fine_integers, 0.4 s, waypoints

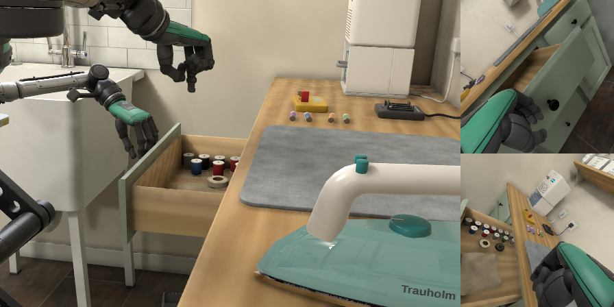R 405 186 300, 22 16 -96, 52 82 26, 0, tips 21 44 80, 17 48 124, 6 44 74, -10 40 67, -22 39 60. L 210 451 73, 21 -7 -98, -89 41 -22, 15, tips 15 -32 124, 21 -62 125, 4 -62 125, -12 -63 122, -28 -65 109. Camera 607 -720 471, -13 94 -31, 99 15 3
40513,18593,29971,8431,28328,3322,0,2113,4415,8046,1722,4785,12422,610,4377,7422,-997,4003,6653,-2213,3877,5971,21029,45064,7255,-16136,25216,-2581,1504,1478,-3196,12437,2142,-6166,12517,386,-6232,12531,-1238,-6264,12163,-2780,-6498,10944

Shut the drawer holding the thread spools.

40515,18597,29969,8434,28328,3320,0,2110,4398,8048,1682,4788,12418,609,4378,7414,-979,3980,6705,-2211,3877,5963,25127,45044,7406,-16220,24231,-3575,1564,1492,-3196,12448,2147,-6187,12522,389,-6289,12477,-1241,-6300,12169,-2774,-6495,10946
